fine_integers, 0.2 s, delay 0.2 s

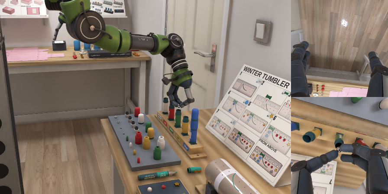R 545 -210 100, 0 0 -100, -26 97 0, 3, tips 0 -11 129, 12 10 131, -12 9 130. L 253 741 238, 0 0 -100, -100 0 0, 126, tips 0 75 145, 12 -74 147, -12 -74 147. Base. Camera 22 -1178 519, 34 88 -33, 93 -36 2
54452,-21041,9952,4130,-31141,-44,335,0,-1126,12881,1151,983,13109,-1152,855,12981,25305,74121,23809,22197,-22189,0,12610,0,7519,14543,1152,-7409,14653,-1151,-7409,14653,0,0,0

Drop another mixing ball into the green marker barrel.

54465,-21053,9479,4136,-31142,-42,0,0,-824,12784,1151,689,12911,-1152,749,12980,25300,74123,23818,22204,-22198,-16,12610,0,7519,14542,1151,-7410,14652,-1151,-7410,14652,2,11,0
